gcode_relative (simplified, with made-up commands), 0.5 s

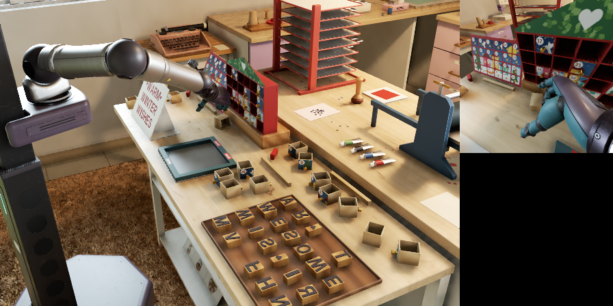R 588 -128 105, 11 60 -79, 98 -18 0, 70, tips 15 -11 123, 15 105 124, 6 44 74, -10 40 66, -22 39 60. Base. Camera -401 -1379 788, 57 67 -49, 75 -66 -3

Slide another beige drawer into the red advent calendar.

G91 G1 X11.2 Y1.6 Z-22.7 A1.8 B-0.7 C7.4 S70.1
